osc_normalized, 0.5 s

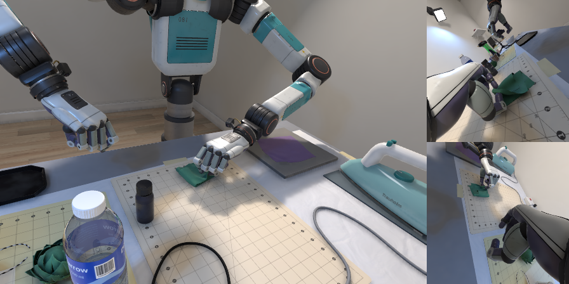R 359 -362 99, 0 -1 -100, 67 74 0, 13, tips 17 26 104, 17 70 105, 7 36 87, -9 31 78, -18 32 70. L 428 -120 14, 10 -46 -88, -20 86 -47, 0, tips 18 -34 104, 19 -62 103, 7 -34 77, -8 -29 70, -18 -31 64. Camera 899 -409 407, -74 48 -47, 50 86 9

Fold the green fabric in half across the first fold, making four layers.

[-0.002, -0.001, -0.003, 0.000, 0.000, -0.001, 0.72, 0.000, 0.000, 0.000, 0.000, 0.000, 0.000, 0.000, 0.000, 0.000, 0.000, 0.000, 0.000, 0.000, 0.000, 0.000, -0.012, 0.026, 0.059, 0.284, 0.069, 0.000, 0.53, -0.001, 0.037, -0.001, -0.003, -0.023, 0.001, -0.001, -0.006, 0.028, -0.005, -0.010, 0.033, -0.005, -0.006, 0.007]
